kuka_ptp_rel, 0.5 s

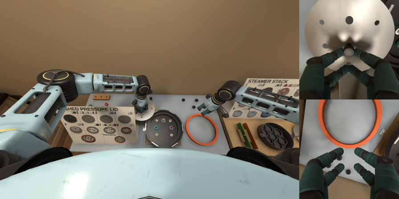R joints 65 81 -94 118 72 -67 -71, 365 -340 156, 0 0 -100, -38 92 0, 20, tips 19 -18 131, 19 18 131, -19 18 131, -19 -18 131. L joints 74 20 -105 92 79 -81 119, 390 64 131, -14 14 -98, -72 -70 0, 14, tips 18 15 131, 19 -16 131, -19 -6 128, -19 5 127. Torso joints 906. Base. Head 0 60. Camera 121 -2 729, 49 0 -87, 0 -100 0

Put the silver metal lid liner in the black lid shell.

R: PTP_REL {A1 0.01, A2 -0.08, A3 0.00, A4 -0.01, A5 -0.03, A6 -0.05, A7 0.08}
L: PTP_REL {A1 -0.49, A2 -18.48, A3 -4.14, A4 -0.50, A5 -3.89, A6 -1.75, A7 -13.98}
L: GRIP(0.2)
